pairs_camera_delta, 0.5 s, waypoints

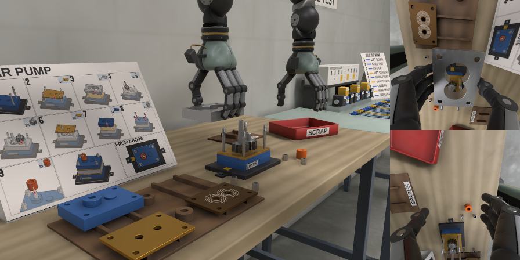R 308 -79 1032, 0 98 21, 74 14 -65, 103, tips 0 -61 145, 23 59 147, 0 59 147, -23 59 147. L 44 -50 793, 0 98 22, -74 -14 66, 78, tips 0 50 145, 23 -45 147, 0 -45 147, -23 -45 147. Base. Camera 287, -1 -98 -21

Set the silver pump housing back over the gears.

R: position x=+1 y=+0 z=+0 grip=+1 thumb thumb_x=+0 thumb_y=+0 thumb_z=+0 index index_x=+0 index_y=+0 index_z=+0 middle middle_x=+0 middle_y=+0 middle_z=+0 ring ring_x=+0 ring_y=+0 ring_z=+0 | L: position x=+80 y=-10 z=+76 rotation rx=+0.1 ry=+0.1 rz=-0.1 grip=-15 thumb thumb_x=+0 thumb_y=-36 thumb_z=-6 index index_x=+0 index_y=+20 index_z=-2 middle middle_x=+0 middle_y=+21 middle_z=-2 ring ring_x=+0 ring_y=+21 ring_z=-2 | base forward=+0 left=+0 turn_left=+0.0
